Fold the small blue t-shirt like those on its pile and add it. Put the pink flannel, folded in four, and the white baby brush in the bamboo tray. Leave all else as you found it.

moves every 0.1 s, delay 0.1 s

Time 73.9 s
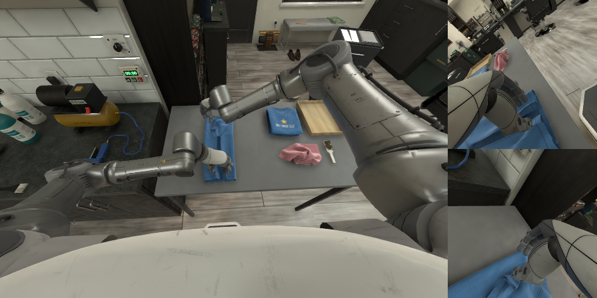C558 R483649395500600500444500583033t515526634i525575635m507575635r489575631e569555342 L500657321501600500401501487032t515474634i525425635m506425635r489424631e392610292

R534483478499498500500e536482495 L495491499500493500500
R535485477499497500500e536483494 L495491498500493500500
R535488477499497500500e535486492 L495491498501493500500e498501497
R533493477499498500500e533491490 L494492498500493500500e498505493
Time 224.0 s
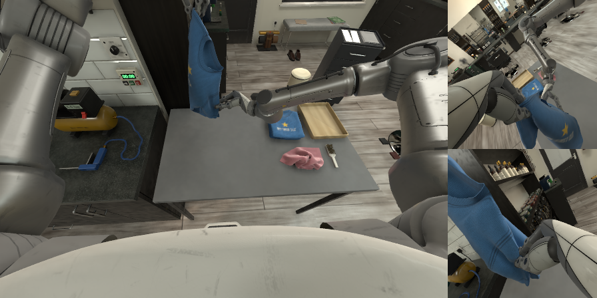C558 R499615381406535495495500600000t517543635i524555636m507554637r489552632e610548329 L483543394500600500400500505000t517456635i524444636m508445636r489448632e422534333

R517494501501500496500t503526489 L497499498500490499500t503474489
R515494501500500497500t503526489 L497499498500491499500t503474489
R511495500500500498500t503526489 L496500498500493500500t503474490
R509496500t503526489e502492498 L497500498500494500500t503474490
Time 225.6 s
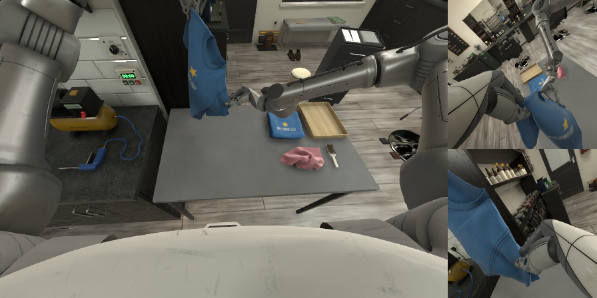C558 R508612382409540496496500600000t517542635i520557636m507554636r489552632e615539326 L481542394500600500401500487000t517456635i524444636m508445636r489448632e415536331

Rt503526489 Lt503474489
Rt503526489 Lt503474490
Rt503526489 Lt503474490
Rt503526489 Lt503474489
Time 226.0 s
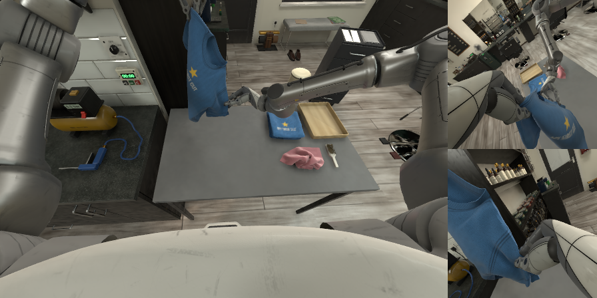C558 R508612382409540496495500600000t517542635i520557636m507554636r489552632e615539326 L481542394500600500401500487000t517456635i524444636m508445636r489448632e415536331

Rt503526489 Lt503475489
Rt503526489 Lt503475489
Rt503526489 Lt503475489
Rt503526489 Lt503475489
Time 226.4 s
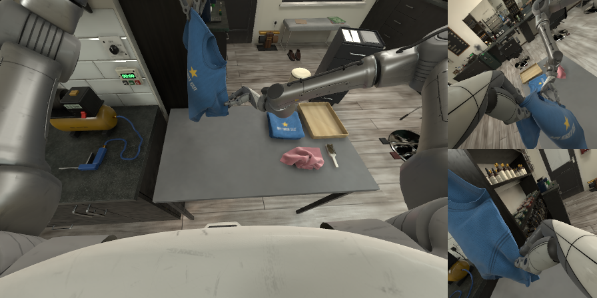C558 R508612382409540496495500600000t517542635i520557636m507554636r489552632e615539326 L481542394500600500401500487000t517456635i524444636m508445636r489448632e415536331

Rt503526489 Lt503474490
Rt503526489 Lt503474490
Rt503526489 Lt503474490
Rt503526489 Lt503475489
Rt503526489 L499499498500499500500t503475489
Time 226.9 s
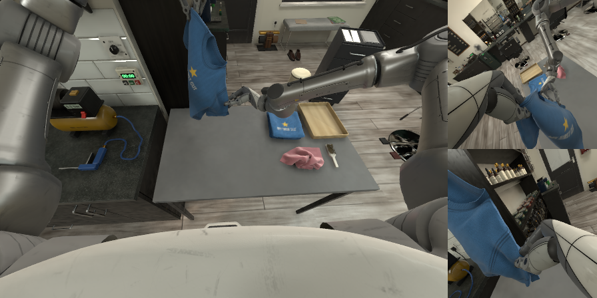C558 R508612382409540496495500600000t517542635i520557636m507554636r489552632e615539326 L481542394500600500401500487000t517456635i524444636m508445636r489448632e415536331

R501497499500500499500t503526489 L498499498500498500500t503475489
R504495500500500498500t503526489 L498499498500496500500t503475489
R506493501500500497500t503526489 L497500498500494500500t503475489
R509491501501500496500t503526489e498483499 L496500498500492500500t503474490
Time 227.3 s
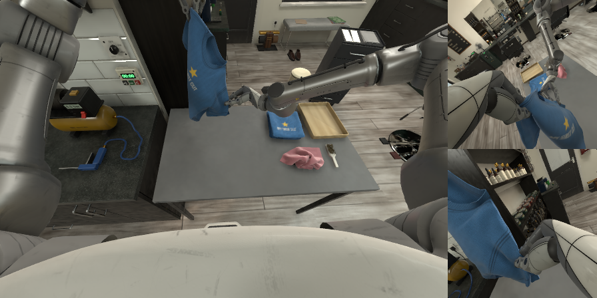C558 R508611382409542496496500600000t517542635i520557636m507554636r489552632e615537326 L481542394500600500401500484000t517456635i524444636m508445636r489448632e414536331

R511490502501499496500t503526489e495479500 L495500498500490500500t503474490
R511489503500499495500t503526489e493476500 L495500498500489500500t503474490
R511489503500500495500t503526489e493476499 L495501498501489500500t503475489
R512489503500500495500t503527489 L495500498501489500500t503475489
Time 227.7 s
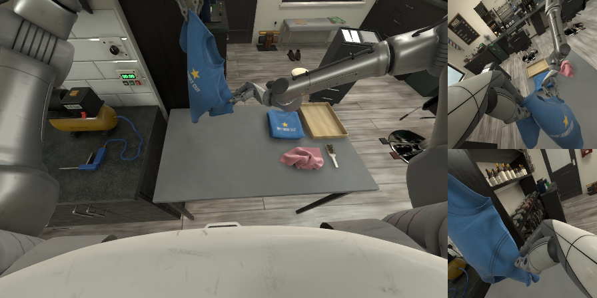C558 R513608384412547495495500600000t517542635i520557636m507554636r489552632e614529325 L479543394500600500404500471000t517456635i524444636m508445636r489448632e411538329

R512488503500500495500t503527489 L495500498500489500500t503475489
R512489503500500495500t503527489 L496500498500489500500t503475489
R511490502501500495500t503526489 L496501498500490500500t503474490
R510490502501500495500t503526489 L496500498500492499500t503474490
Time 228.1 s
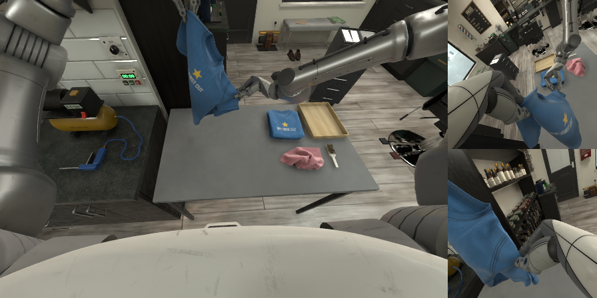C558 R518604385415553495495500600000t517542635i520557636m507554636r489552632e613520323 L477544394500600500410500455000t517456635i524444636m508445636r489448632e407539328

R507492501t503527489e494486499 L497500498500493499500t503474490
R505494500500500498500t503527489 L497499498500495500500t503475489
R502497499t503527489 Lt503475489
R501498499500500499500t503527489 Lt503475489
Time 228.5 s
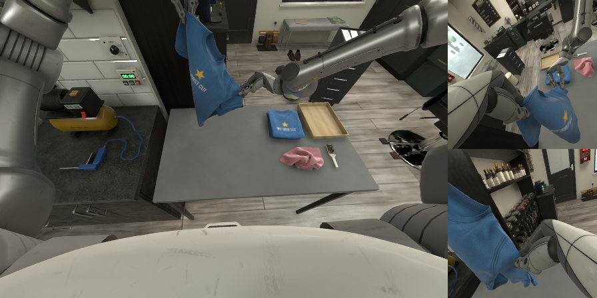C558 R522601386418556496495500600000t517542635i520557636m507554636r489552632e612513321 L476544394500600500415500447000t517456635i524444636m508445636r489448632e404540327

R500499499t503527489 Lt503475489
Rt503527489 Lt503474489
Rt503527489 Lt503474490
Rt503527489 Lt503474490
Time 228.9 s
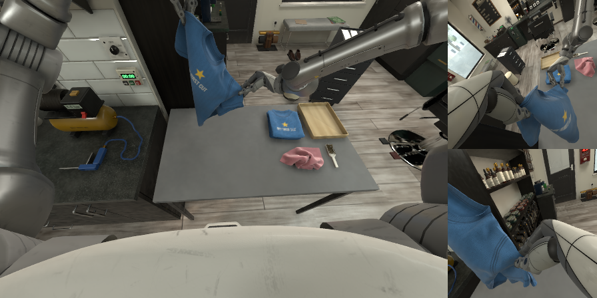C558 R522601387418557496495500600000t517542635i520557636m507554636r489552632e612513321 L476544394500600500416500446000t517456635i524444636m508445636r489448632e404540327

Rt503527489 L500499498500499500500t503474489
Rt503527489 Lt503475489
Rt503527489 Lt503475489
Rt503527489 Lt503475489
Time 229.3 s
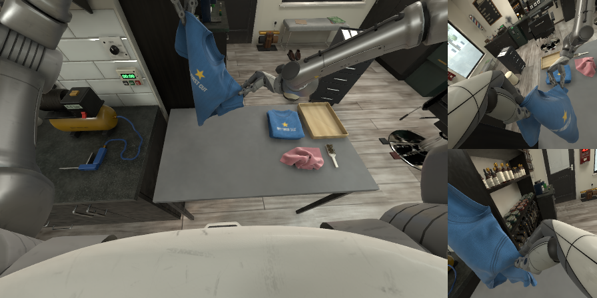C558 R522601387418557496495500600000t517542635i520557636m507554636r489552632e612513321 L476544394500600500416500446000t517456635i524444636m508445636r489448632e404540327

Rt503527489 Lt503474489
Rt503527489 Lt503474490
Rt503527489 Lt503474490
Rt503527489 Lt503474489
Rt503527489 Lt503475489
R498500498t503527489 L500499498501501500500t503475489
R496503497500500501500t503527489 L501499499501504500500t503475489
R493506496500500503500t503527489 L502498499500507500500t503474489
R490509496500500504500t503527489 L503498499500511500500t503474490
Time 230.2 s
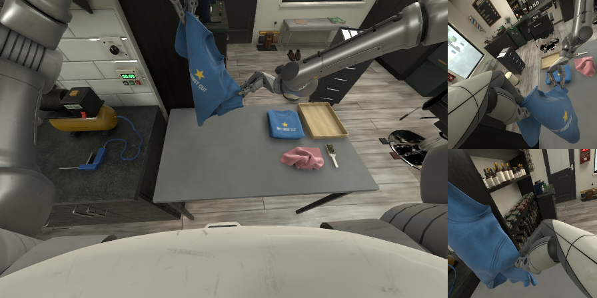C558 R522602386418557496495500600000t517542635i520557636m507554636r489552632e611513322 L476544394500600501415500448000t517456635i524444636m508445636r489448632e405540327

R488511496500500505500t503527489 L505498499500513500500t503474490
R485513495500500506500t503527489 L505498499500515500500t503474489
R484513495500500507500t503527489 L505497498500516500500t503475489
R483512495500500507500t503527489 L506497498500517500500t503475489
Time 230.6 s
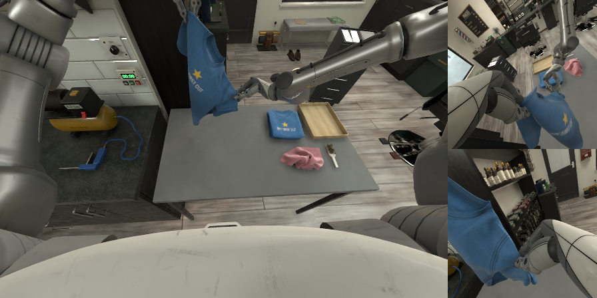C558 R516606385414551496495500600000t517542635i520557636m507554636r489552632e612521324 L478544394500600500407500464000t517456635i524444636m508445636r489448632e408539329

R482511496500500507500t503526489 L506497498500517500500t503475489
R482510496500500507500t503526489 L506497498500517500500t503474489
R481509497499499506500t503527489 L506498499500517500500t503474489
R481508499499497505500t503527489 L505498499500516500500t503474489
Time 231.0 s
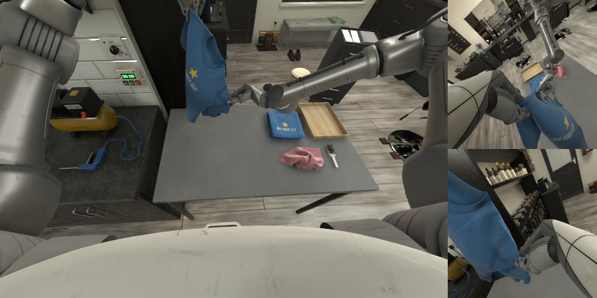C558 R510611384410544495494500600000t517542635i520557636m507554636r489552632e611532328 L480543394500600500401500485000t517456635i524444636m508445636r489448632e415537331

R480507500500496504500t503526489 L505497498500516500500t503474489
R482506500500496504500t503526489 L505498498500515500500t503474489
R485505500500497503500t503526489 L504497498500512500500t503474489
R489503500500498502500t503527489 L503498498500509501500t503474489
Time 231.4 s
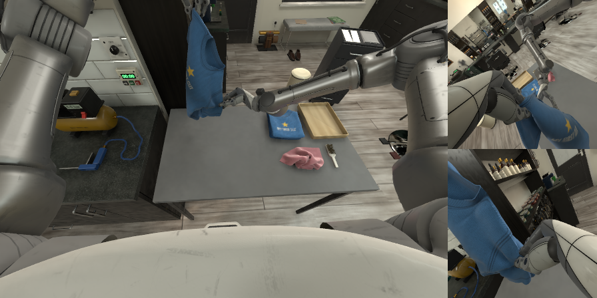C558 R501614384407537490489500599000t517542635i520557636m507554636r489552632e608542330 L483543395501600500401501512000t517456635i524444636m508445636r489448632e423534333

R492501500500498502500t503526489 L501498498500506501500t503474489
R495500499500499501500t503526489 Lt503474489
Rt503526489 L500499498500501500500t503474489
Rt503526489 Lt503474489
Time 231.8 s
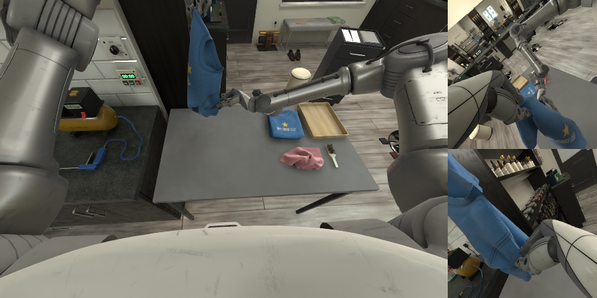C558 R498616384407534487486500599000t517542635i520557636m507554636r489552632e607546331 L484542395500600500402500521000t517456635i524444636m508445636r489448632e427531333

Rt503526489 Lt503474489
Rt503525490i501483493m499492495r500501500 Lt503474489
R500499498t501513495i503491497m500502499r500508501 Lt503474489
Rt498493499i504508500m500515500r500522502 Lt503474489
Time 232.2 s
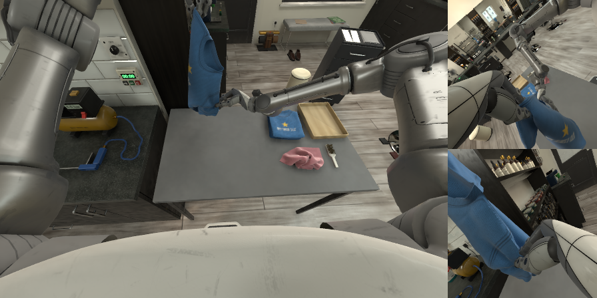C558 R497616384407534487486500599000t517542635i520557636m507554636r489552632e607546331 L484542395500600500402500521000t517456635i524444636m508445636r489448632e428531333

Rt497482499i503518500m499518499r500522500 Lt503474489
Rt497479500i501520500m499514499r500513499 Lt503474489
Rt498487500i500514499m500511499r500507498 Lt503474489
Ri500505499m500506500 Lt503474489
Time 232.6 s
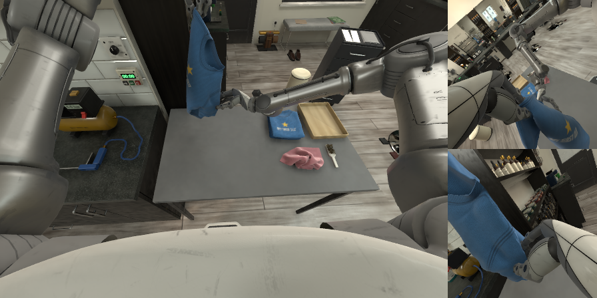C558 R497616384407534487487500599027t515528634i525572636m506571635r488574632e607546331 L484542395500600500402500521000t517456635i524444636m508445636r489448632e428531333

Rr500503500 Lt503474489
Lt503474489
Rt500501500 Lt503474489
Lt503474489
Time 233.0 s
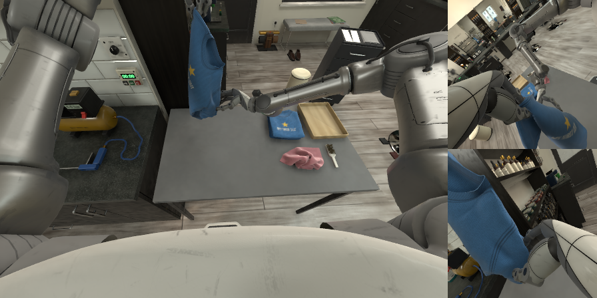C558 R497616384407534487487500599037t514524634i525577635m506577635r488578631e607546331 L484542395500600500402500521000t517456635i524444636m508445636r489448632e428531333

Lt503474489
Lt503474489
R500499499 Lt503474489
Lt503474489
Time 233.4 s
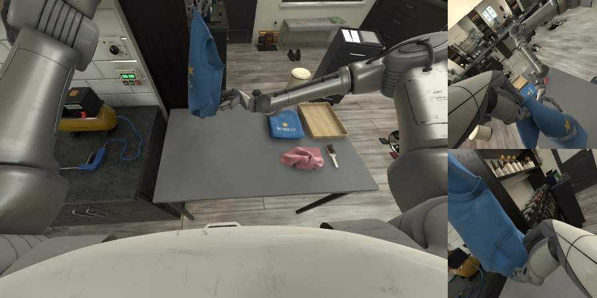C558 R497616384407534487487500599036t514525634i525577635m506577635r488578631e607546331 L484542395500600500402500521000t517456635i524444636m508445636r489448632e428531333

Lt503474489
R501498498 Lt503474489
R505497498 Lt503474489
R509497499 Lt503474489
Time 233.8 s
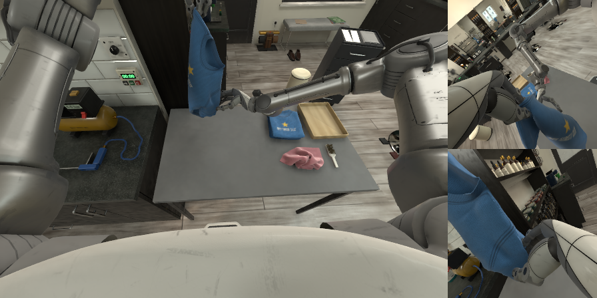C558 R498616384407534487487500599036t514525634i525577635m506577635r488578631e608546330 L484542395500600500402500521000t517456635i524444636m508445636r489448632e428531333

R514496500 Lt503474489
R518496501 Lt503474489
R520496502 Lt503474489
R520497503e516508490 Lt503474489
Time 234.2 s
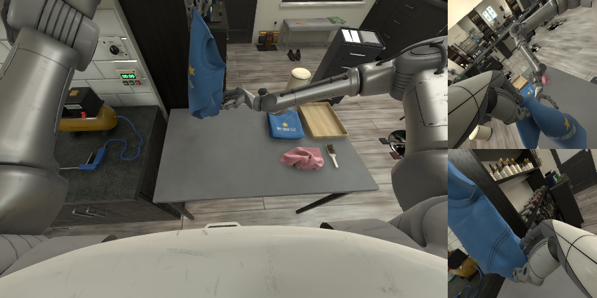C558 R504614385407534487487500599036t514525634i525577635m506577635r488578631e613547327 L484542395500600500402500521000t517456635i524444636m508445636r489448632e428531333

R519498503e515509490 Lt503474489
R518498503 Lt503474489
R517500504 Lt503474489
R516503504 Lt503474489
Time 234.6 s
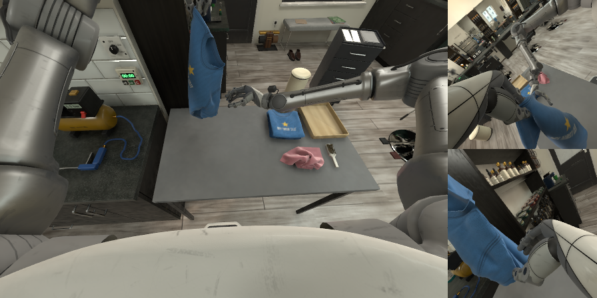C558 R512613387407534487486500599036t514525634i525577635m506577635r488578631e620548323 L484542395500600500402500521000t517456635i524444636m508445636r489448632e428531333

R514507505 Lt503474489
R513511505 Lt503474489
R511514505 Lt503474489
R509514505e503529492 Lt503474489
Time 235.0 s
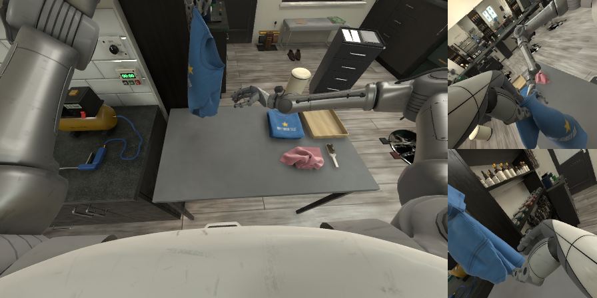C558 R518616389407535487486500599036t514525634i525577635m506577635r488578631e625557318 L484542395500600500402500521000t517456635i524444636m508445636r489448632e428531334

R506511504e498521497 Lt503474489
R503507501 Lt503474489
R501504499 Lt503474489
Lt503474489
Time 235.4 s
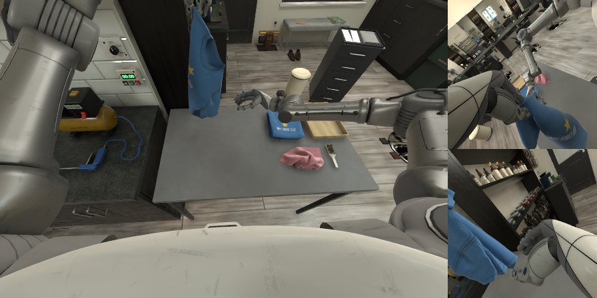C558 R522622392407535487486500599036t514525634i525577635m506577635r488578631e626566315 L484542395500600500402500521000t517456635i524444636m508445636r489448632e427531333

Lt503474489
Lt503474489
R498498498 Lt503474489
Lt503474489
R497498498 Lt503474489
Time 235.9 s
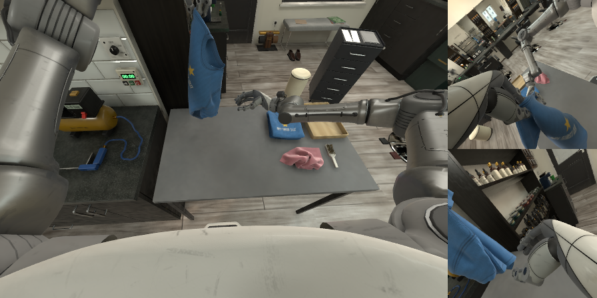C558 R522623392407534487486500599036t514525634i525577635m506577635r488578631e626566315 L484542395500600500402500521000t517456635i524444636m508445636r489448632e427531333

R496498497 Lt503474489
Lt503474489
Lt503474489
R498498498 Lt503474489
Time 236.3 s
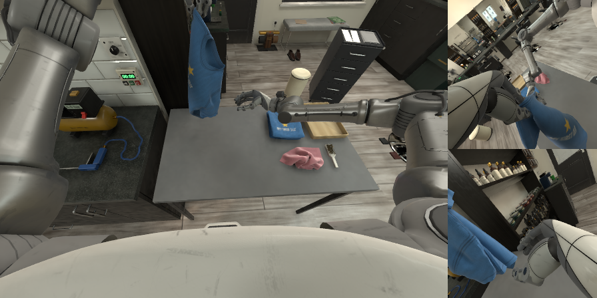C558 R522623392407534487486500599036t514525634i525577635m506577635r488578631e626567315 L484542395500600500402500521000t517456635i524444636m508445636r489448632e428531333

Lt503474489
Lt503474489
Lt503474489
Lt503474489
Lt503474489
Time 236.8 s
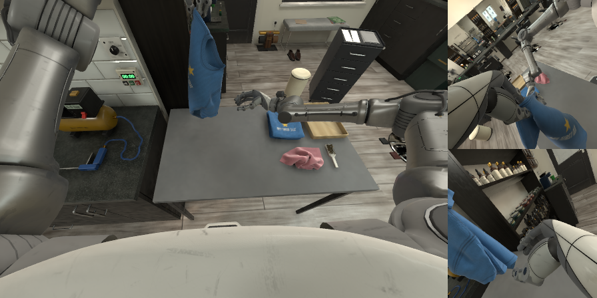C558 R522623392407534487486500599036t514525634i525577635m506577635r488578631e626567315 L484542395500600500402500521000t517456635i524444636m508445636r489448632e428531333

Lt503474489
Lt503474489
Lt503474489
Lt503474489
Lt503474489
Lt503474489
Lt503474489
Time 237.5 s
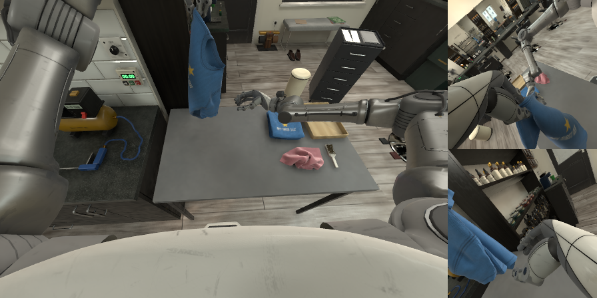C558 R522623392407534487486500599036t514525634i525577635m506577635r488578631e626567315 L484542395500600500402500521000t517456635i524444636m508445636r489448632e428531333

Lt503474489
Lt503474489
Lt503474489
Lt503474489
Lt503474489
Lt503474489
Lt503474489
Lt503474489
Rr500499500 Lt503474489
R496500498500500501500t501503500i500496500m500497500r500496500 Lt503474489
R493503498500501503500t500504500i500498500m500499500 Lt503474489
R489507497500502505500t501511498i499494499m500497499 Lt503474489
R486510497499503506500t500501500i500499500m500498500 Lt503474489
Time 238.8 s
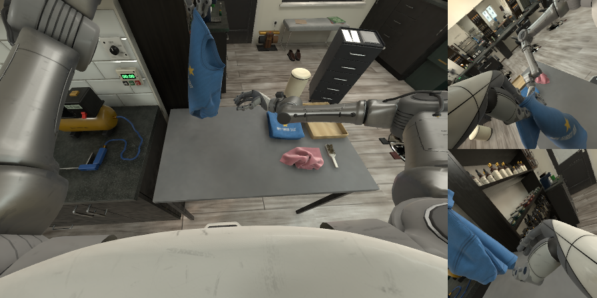C558 R521623392406532487487500599032t515527634i525575635m506575635r488575631e625568316 L484542395500600500402500521000t517456635i524444636m508445636r489448632e427531334

R483512498499503508500t500504499i500496499 Lt503474489
R480514498499503509500t500509497i500493498m500496499 Lt503474489
R480514497500504509500t499497501i500501500m501500500 Lt503474489
R482514497500504508500m500501500 Lt503474489
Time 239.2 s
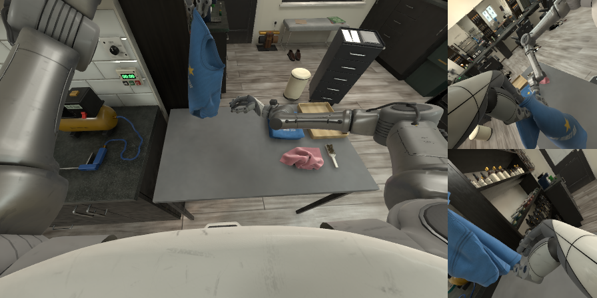C558 R515627392403523490490500599024t516532633i525571635m506573635r488574631e621578316 L484542395500600500402500521000t517456635i524444636m508445636r489448632e428531334

R485511498499503507500m500502501 Lt503474489
R488507498499502505500 Lt503474489
R493504498500501503500 Lt503474489
Lt503474489
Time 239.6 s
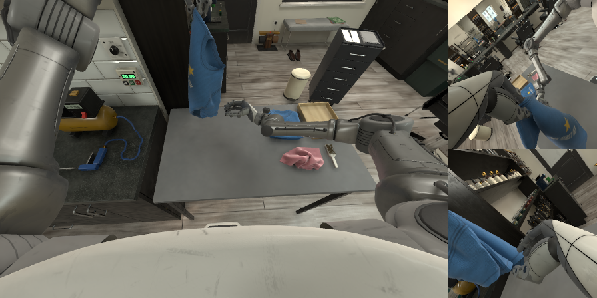C558 R508633392401512494494500600029t515528634i525573635m507573635r488574631e616587316 L484542395500600500402500521000t517456635i524444636m508445636r489448632e428531333

Lt503474489
R499499499500501500500 Lt503474489
Lt503474489
Lt503474489
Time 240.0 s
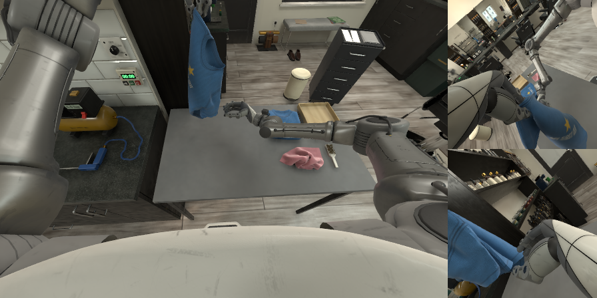C558 R507633392401511495495500600029t515528634i525573635m507574635r488574631e615588316 L484542395500600500402500521000t517456635i524444636m508445636r489448632e428531333

Lt503474489
Lt503474489
R500498498 Lt503474489
R501499499 Lt503474489
Lt503474489
Lt503474489
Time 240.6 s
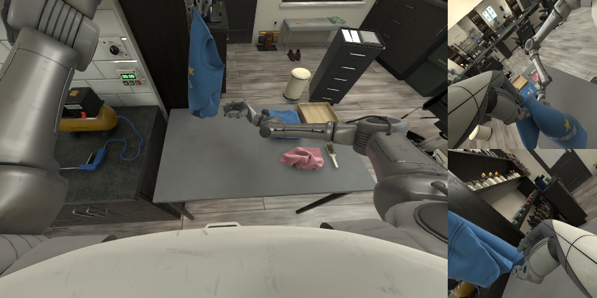C558 R508634392401511495495500600029t515528634i525573635m507573635r488574631e615588316 L484542395500600500402500521000t517456635i524444636m508445636r489448632e428531334

Lt503474489
Lt503474489
R499497498t500498500i500502501m500501500r500502500 Lt503474489
R501494498500500499500t499496500i500505501m500504500r500504500 Lt503474489
R502491498500499498500i500504500r500504500e502490504 Lt503474489
R503487497501499497500e505487503 Lt503474489
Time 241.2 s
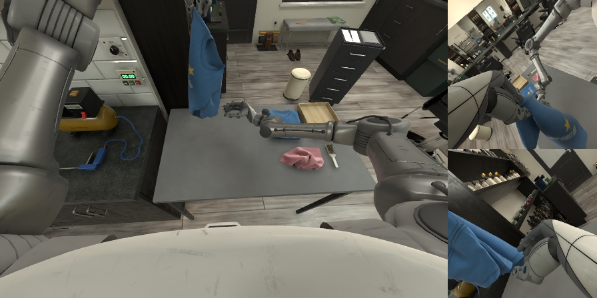C558 R508633392401511495495500600031t515527634i525574636m507574635r488575631e616587316 L484542395500600500402500521000t517456635i524444636m508445636r489448632e428531333

R504483497501499496500e507483503 Lt503474489
R506480497500499495500 Lt503474489
R505478496500498495500 Lt503474489
R504478496500498495500 Lt503474489
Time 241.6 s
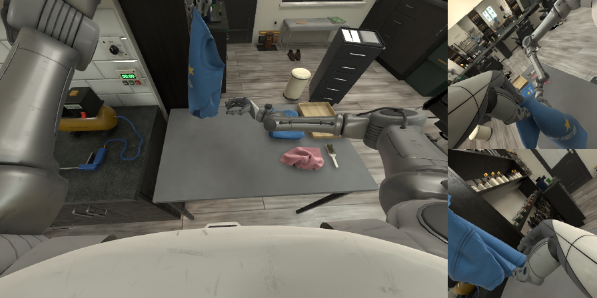C558 R510628391401515495494500600037t514524634i525578635m507577635r488578631e619580317 L484542395500600500402500521000t517456635i524444636m508445636r489448632e428531333

R503477497501498495500 Lt503474489
R501476498501498494500 Lt503474489
R499476497500498494500 Lt503474489
R498473498500499494500 Lt503474489
